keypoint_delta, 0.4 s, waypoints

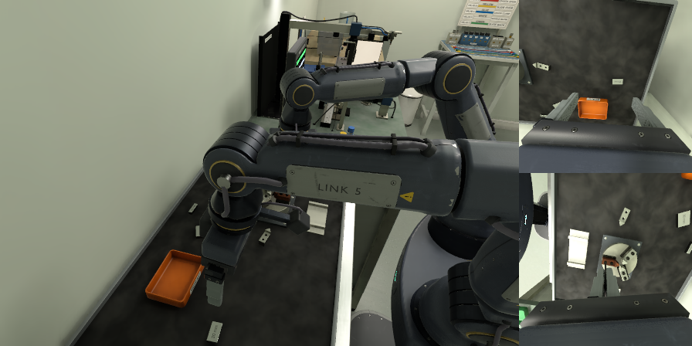R 87 442 577, 0 100 0, -100 0 0, 4. L -40 412 285, -10 99 3, -28 0 -96, 100. Base. Camera 1530, 2 60 80, 100 -3 0

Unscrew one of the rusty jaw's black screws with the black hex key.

R500505500494500492508500510 L500500500500500500500500500 B500500500
